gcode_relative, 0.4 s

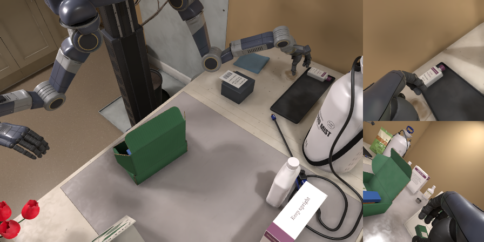R 274 -522 1000, 37 29 -88, 69 55 47, 31, tips 15 24 125, 21 70 126, 4 69 125, -13 70 121, -28 72 109. L 463 579 864, 20 5 -98, 1 -100 -5, 66, tips 15 -6 124, 24 -87 126, 6 -87 125, -10 -40 66, -21 -39 59. Base. Camera 981 -417 1719, -55 34 -76, 59 81 -6

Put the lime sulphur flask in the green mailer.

T1 G91 G1 X0.0 Y0.0 Z0.0 A0.0 B0.0 C0.0 S30.8
T2 G91 G1 X19.2 Y89.3 Z-11.6 A-0.3 B-0.3 C8.8 S65.9
